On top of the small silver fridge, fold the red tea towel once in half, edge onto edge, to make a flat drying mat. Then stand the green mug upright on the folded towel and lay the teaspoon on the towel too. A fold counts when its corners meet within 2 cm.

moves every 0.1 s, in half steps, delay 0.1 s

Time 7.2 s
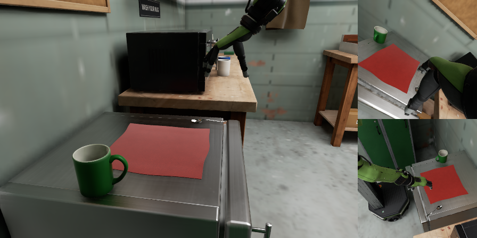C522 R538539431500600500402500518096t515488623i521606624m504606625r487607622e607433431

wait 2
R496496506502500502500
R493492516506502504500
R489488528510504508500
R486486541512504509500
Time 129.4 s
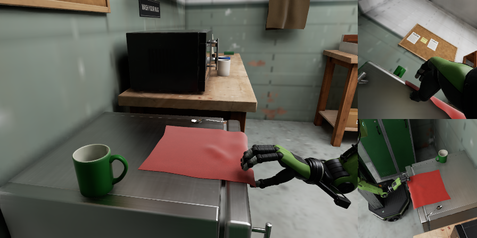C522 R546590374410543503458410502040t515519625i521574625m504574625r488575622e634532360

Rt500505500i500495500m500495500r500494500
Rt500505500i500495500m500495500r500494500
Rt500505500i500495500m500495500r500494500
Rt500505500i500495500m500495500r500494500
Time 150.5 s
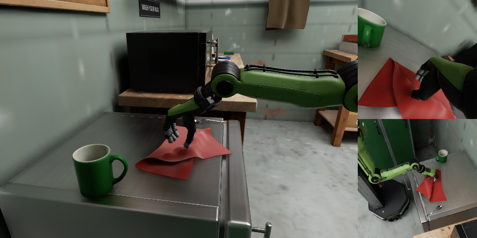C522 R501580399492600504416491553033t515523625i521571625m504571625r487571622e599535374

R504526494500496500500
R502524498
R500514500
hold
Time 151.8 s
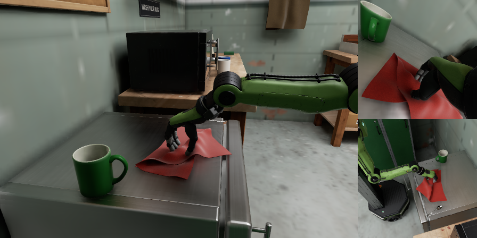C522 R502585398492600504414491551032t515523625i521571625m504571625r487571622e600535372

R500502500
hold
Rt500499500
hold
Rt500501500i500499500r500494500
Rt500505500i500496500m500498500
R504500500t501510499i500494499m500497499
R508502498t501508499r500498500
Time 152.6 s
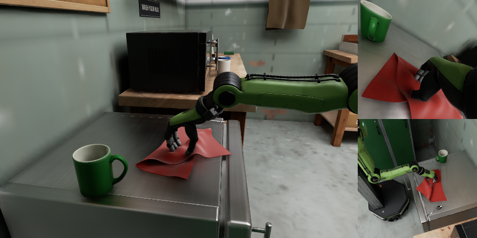C522 R502586398492600504414491551030t515525624i521569625m504570625r487567622e600535372

R512502497t500504500m500497500r500497500
R514502497t499492502i500505501m500503501r500506500
R514502497
R498500500
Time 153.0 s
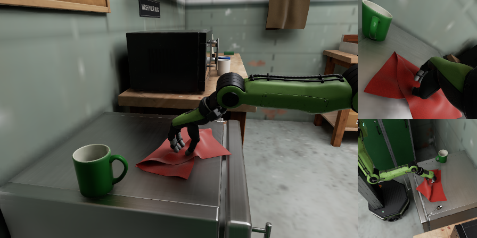C522 R504586398492600504414491551022t516530624i521566625m504568625r487565622e602535372

Rt500495500
hold
Rt500499500
hold
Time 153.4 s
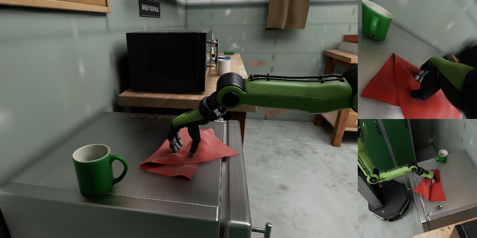C522 R504586398492600504414491551033t515523624i521570625m504571625r487571622e602535372

hold
hold
hold
R500502500
R500504500500500500500
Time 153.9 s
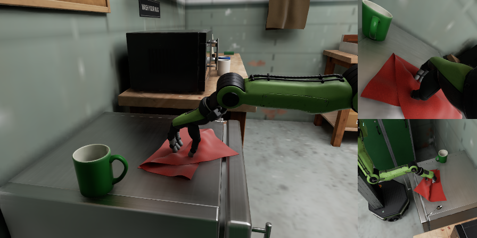C522 R504586398492600504414491551033t515523625i521570625m504571625r487571622e602535372

R500504500
R500504500
R502504500
R506502500
R512502499
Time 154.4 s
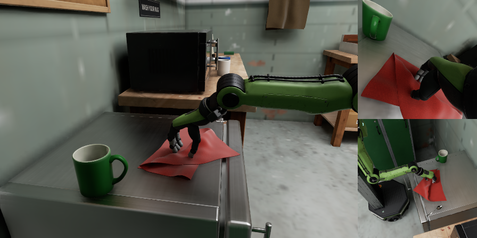C522 R504586398492600504414491551033t515523625i521570625m504571625r487571622e602535372

R514504499t500499500
R516504497
R516504497
R514504497t500497500
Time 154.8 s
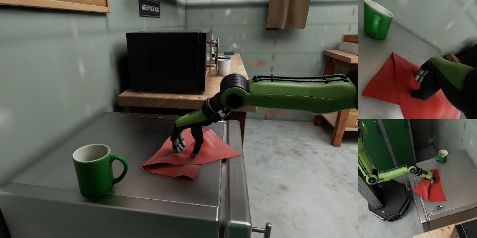C522 R507587397492600504414491551031t515525624i521570626m504571625r487571622e605535372

R510504500t500496500
R508504500
Rt500496501
Rt499496501i501501500
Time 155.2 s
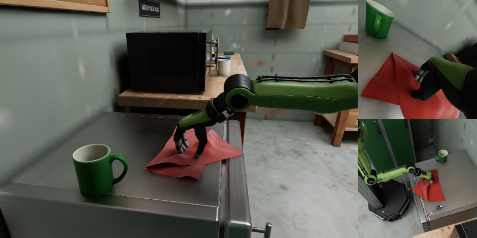C522 R509587397492600504414491551031t515524624i521570626m504571625r487571622e607535372

Rt499495501
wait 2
Ri499500500
R504504502t499495501
R508504500
R512504499500498500500t499495501
R514504499t500495501
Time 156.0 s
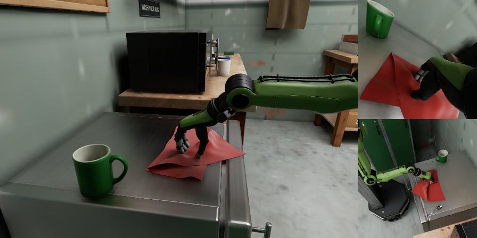C522 R509586397492600504414491551033t515523624i521571625m504571625r487571622e607535372

R516506499
R516506499
R516504499
R514504501
